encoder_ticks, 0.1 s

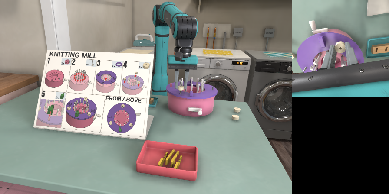R joints -17 0 99 0 81 -169, 630 173 128, 0 0 -100, 10 -99 0, 24. Camera 1497 212 399, -92 -20 -35, -21 98 1
1857,2046,3176,2050,2969,123,24

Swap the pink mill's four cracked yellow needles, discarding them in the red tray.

1857,2047,3182,2050,2964,123,0
